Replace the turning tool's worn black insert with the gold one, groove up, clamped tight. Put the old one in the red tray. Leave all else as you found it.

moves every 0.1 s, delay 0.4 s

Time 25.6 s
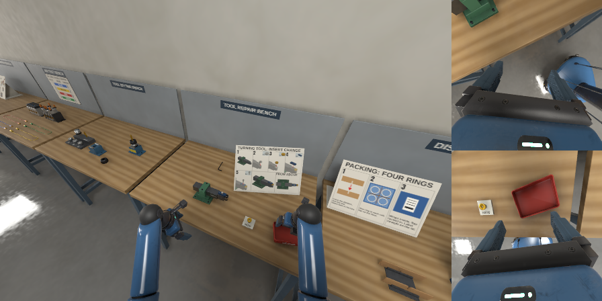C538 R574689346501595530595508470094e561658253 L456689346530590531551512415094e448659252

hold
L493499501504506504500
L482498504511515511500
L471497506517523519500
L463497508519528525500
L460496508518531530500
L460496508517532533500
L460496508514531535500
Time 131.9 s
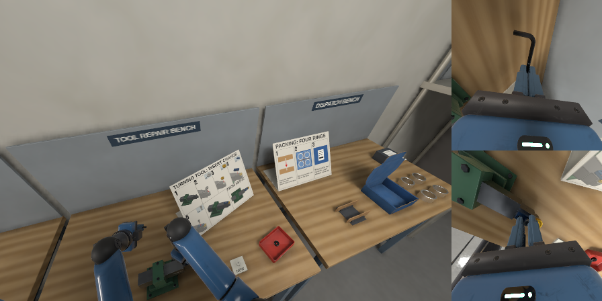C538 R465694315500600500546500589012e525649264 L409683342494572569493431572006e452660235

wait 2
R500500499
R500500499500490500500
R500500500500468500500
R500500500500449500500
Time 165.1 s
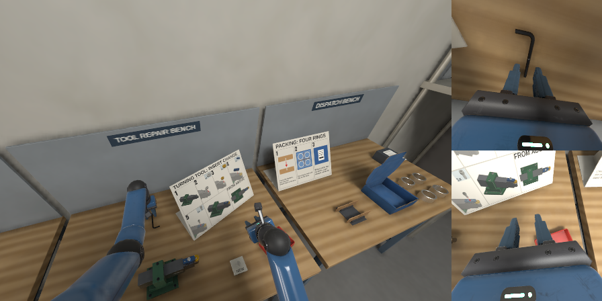C538 R530673344483572567590483541034e559660232 L403706371497599511408501461030e431641291

L503465492526500509500
L503465492527500509500
L502469492524500508500
L502474494519500507500
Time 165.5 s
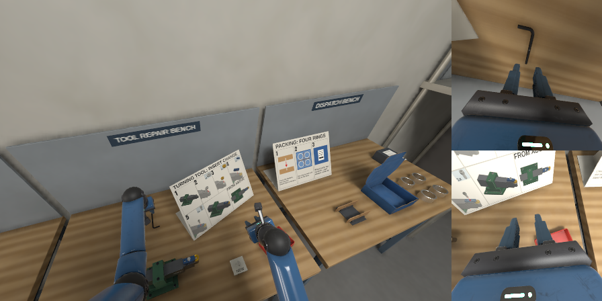C538 R530673344483572567590483541034e559660232 L404695368487592537408503461030e438653272

L501485497511500504500
L500495499
L500500501501500500500
L500500501
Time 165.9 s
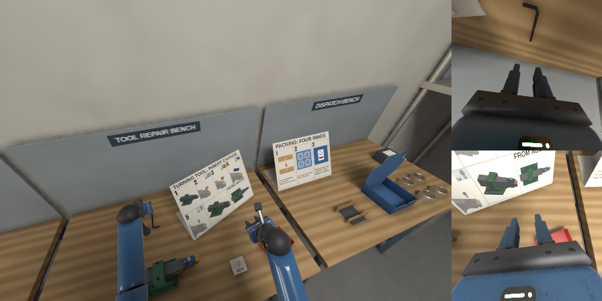C538 R530673344483572567590483541034e558660233 L405681365477572566408505462030e445658254

hold
hold
hold
hold
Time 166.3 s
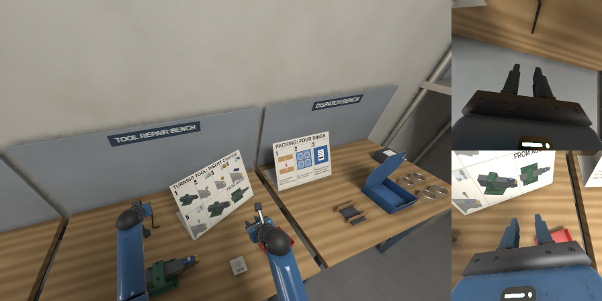C538 R530673344483572567590483541034e559660232 L406680365476569568408505462030e446659252

hold
hold
hold
hold
hold
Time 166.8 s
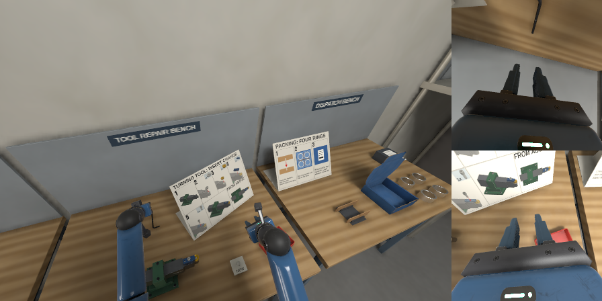C538 R530673344483572567590483541034e558660232 L405680365476569568408505462030e445659252

hold
hold
hold
hold
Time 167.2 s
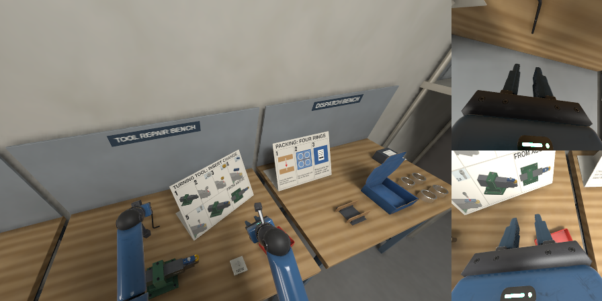C538 R530673344483572567590483541034e558660232 L405680365476569568408505462030e445659252

hold
hold
hold
hold
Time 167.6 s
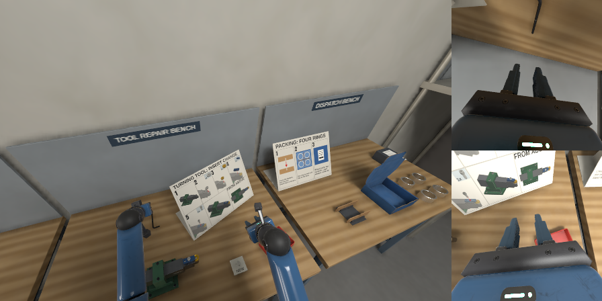C538 R530673344483572567590483541034e558660232 L405680365476569568408505462030e445659252

done
